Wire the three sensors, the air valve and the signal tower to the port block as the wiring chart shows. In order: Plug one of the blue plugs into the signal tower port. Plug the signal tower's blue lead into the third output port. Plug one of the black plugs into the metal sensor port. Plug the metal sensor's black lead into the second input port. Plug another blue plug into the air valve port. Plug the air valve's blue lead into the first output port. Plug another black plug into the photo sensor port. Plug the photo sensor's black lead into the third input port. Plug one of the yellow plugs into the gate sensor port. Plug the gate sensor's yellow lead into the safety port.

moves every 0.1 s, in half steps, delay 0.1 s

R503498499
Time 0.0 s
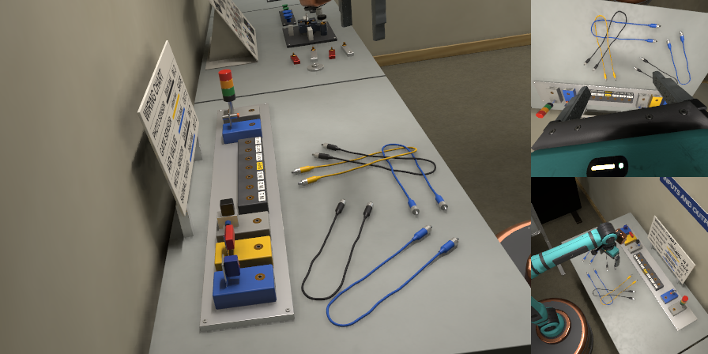C531 R535579503500600500535500406110

R506504496500502500500
R512514492498506499497
R525534484494516498500
R538556474490528498493
R547572466488538498500
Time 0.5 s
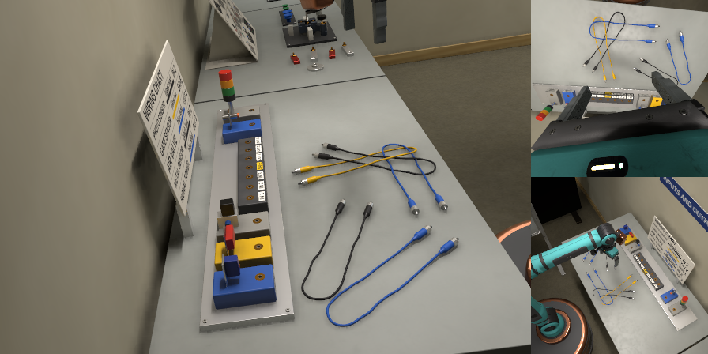C531 R536582502501600499532499405107

R549578465487542495494
R547576466487544495500
R544570469486546493493
R538566474486546493500
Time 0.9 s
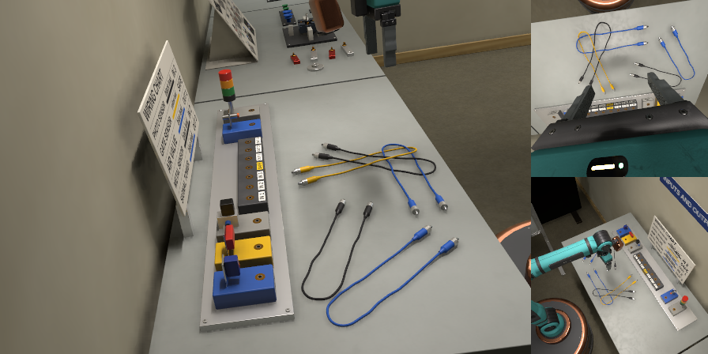C531 R544595496502600491508491401087

R536560477486546493493
R533558480486546491500
R533556480486546491493
R530554482487546489500
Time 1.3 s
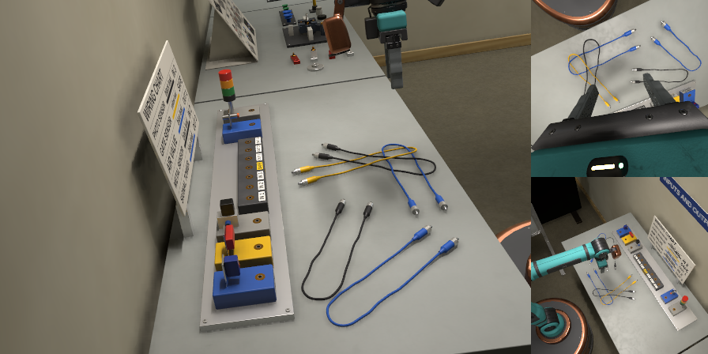C531 R549604493503599484486485402080

R529554481489546489493
R529554481489546489500
R529552481490544488493
R528552483488544487500
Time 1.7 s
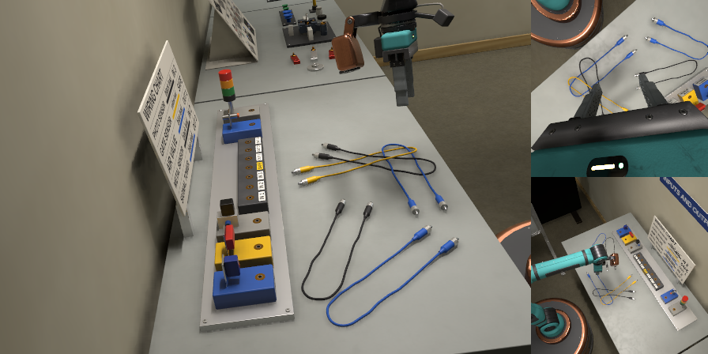C531 R553614490504597476458480411059

R525550484488544487493
R523550483489546485500
R523548483489546485494
R522548482489544483500
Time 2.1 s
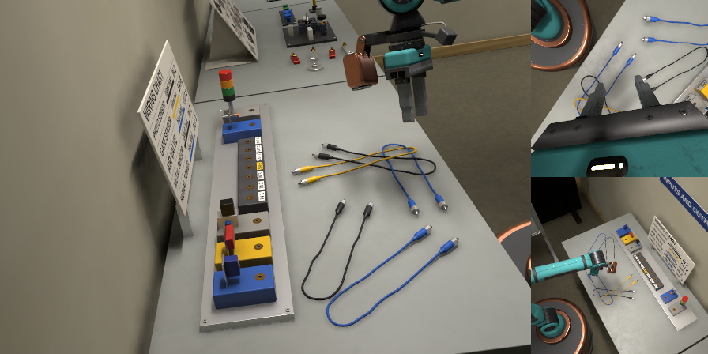C531 R557622487505595469437479426046

R521548484489544483493
R519546484491544484500
R519546484491544484494
R517544483491544484500
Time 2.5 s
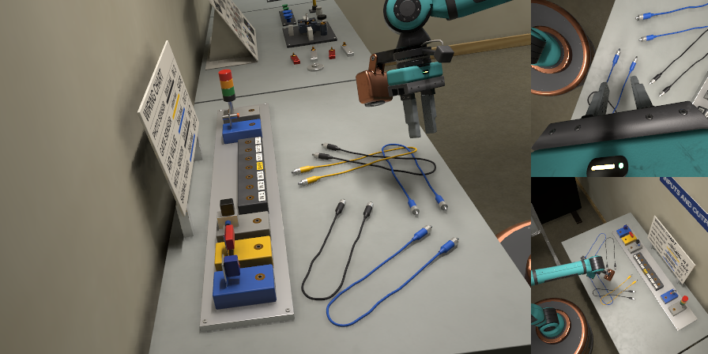C531 R560629485505593463421481442039

R520546482490544481500
R518546481490544481500
R516546480491542479500
R512548479491542479500
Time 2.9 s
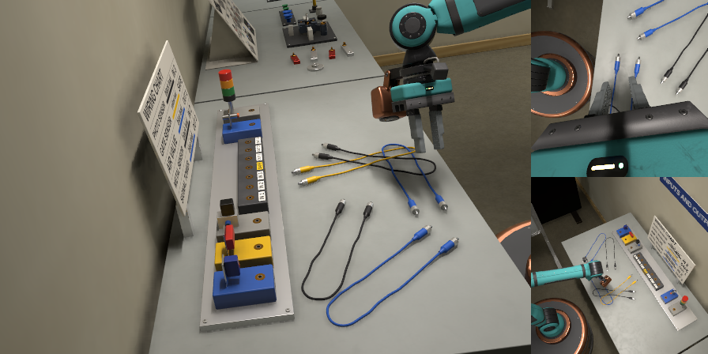C531 R563637481504590456407488466033

R508548478491542479500
R508542479492538482500
R506532483494530487500
R506520489497518490500
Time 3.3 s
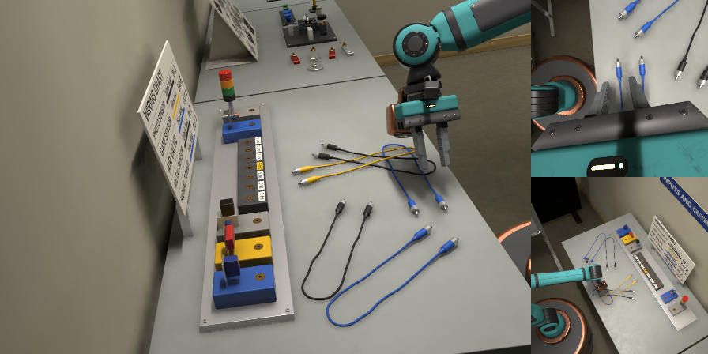C531 R564644478504587452401496486033

hold
hold
hold
hold
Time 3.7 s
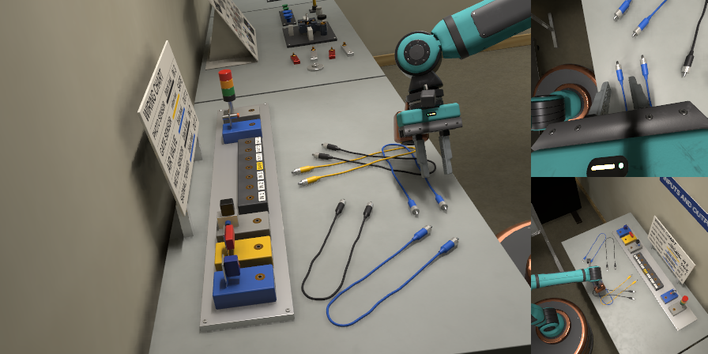C531 R564647477504587450400500494033

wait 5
R503502499
R502506494
R503510493
R501512492
R503512493
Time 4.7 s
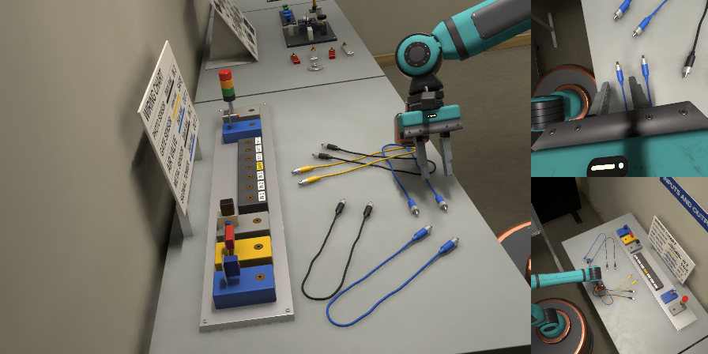C531 R564648476504587450400500494033

R500512494
R501512492
R501512492
R501512492
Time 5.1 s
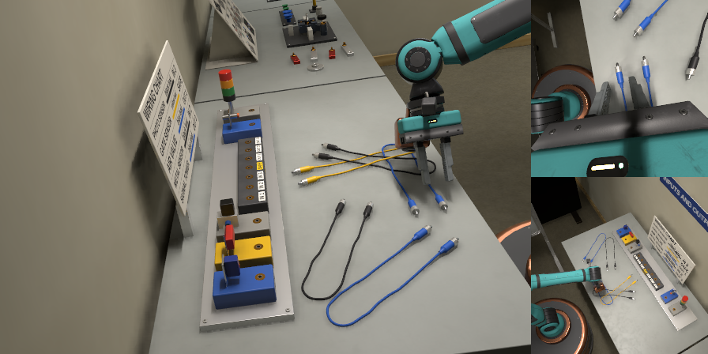C531 R564650475504587450400501494033

R503512493
R503512493
R503512493
R503512493
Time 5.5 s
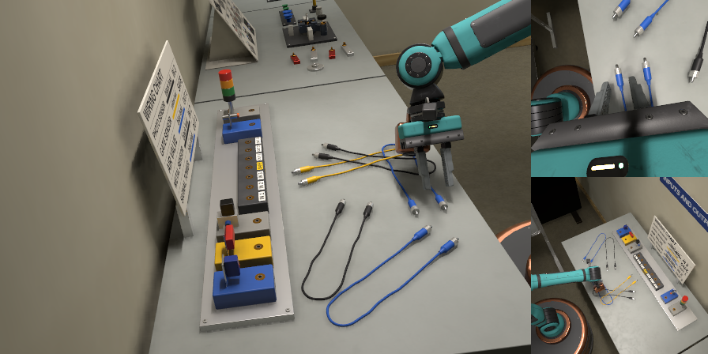C531 R564652474504587450400500494033

R503512493
R503510493
R503510493
R503510493
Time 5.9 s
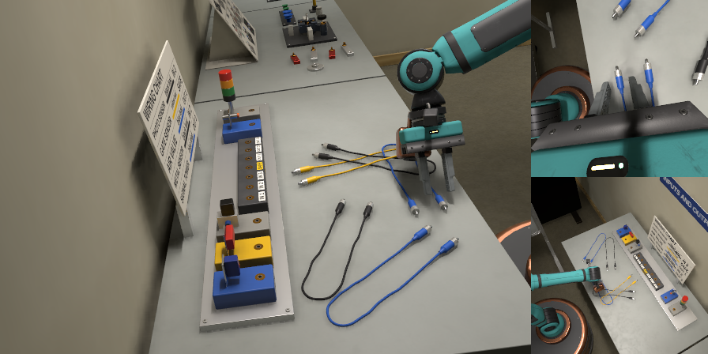C531 R564654473504587450400500494033

R501512492
R501512492
R501512492
R502510494
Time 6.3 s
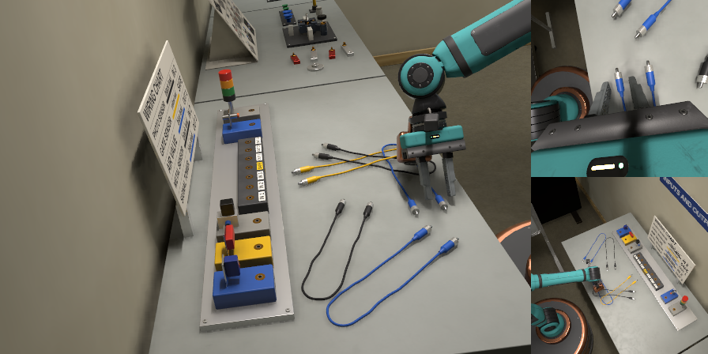C531 R564656471504587450400501494033

R501506496
hold
R503500499
hold
